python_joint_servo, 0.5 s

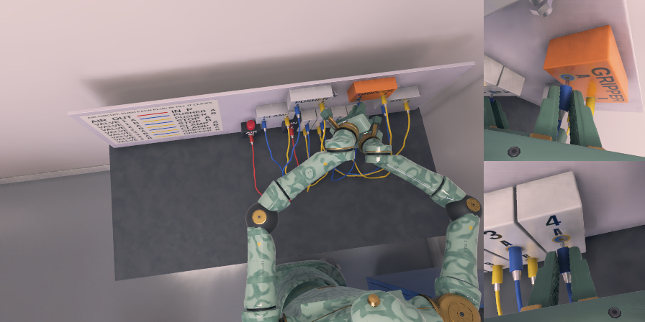R joints 85 36 -84 85 57 -68 -99, 708 -199 115, 71 1 -71, 1 -100 -1, 13. L joints 98 -2 -77 62 61 -49 -71, 707 -153 308, 70 -56 -44, -1 -62 78, 12. Torso joints 251. Base. Camera 354 263 1305, 23 -3 -97, -13 -99 0
right.servo_j([1.484, 0.620, -1.474, 1.482, 0.994, -1.187, -1.727])
right.gripper.move(0.013)
left.servo_j([1.710, -0.034, -1.348, 1.073, 1.069, -0.860, -1.233])
left.gripper.move(0.012)
torso.move(0.251)
base.move(0.000, 0.000, 0.000)

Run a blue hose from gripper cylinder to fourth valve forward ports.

right.servo_j([1.492, 0.583, -1.471, 1.398, 1.013, -1.151, -1.785])
right.gripper.move(0.000)
left.servo_j([1.716, -0.074, -1.343, 0.961, 1.116, -0.807, -1.334])
left.gripper.move(0.000)
